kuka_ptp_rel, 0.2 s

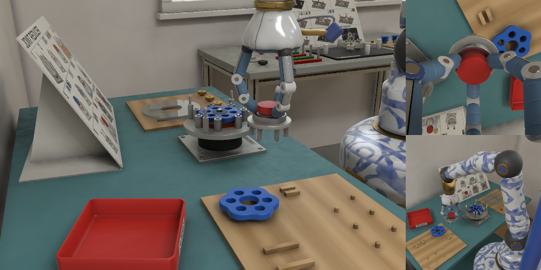R joints -30 8 -22 111 3 61 -22, 438 68 155, 1 -1 -100, 87 49 0, 35, tips 0 -25 146, 22 14 146, -23 13 146. Torso joints 461. Base. Camera 758 666 361, -30 -88 -36, -94 33 -3

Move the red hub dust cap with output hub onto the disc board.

PTP_REL {A1 -4.93, A2 3.52, A3 1.94, A4 -0.49, A5 1.06, A6 -2.90, A7 6.34}
GRIP(20.1)
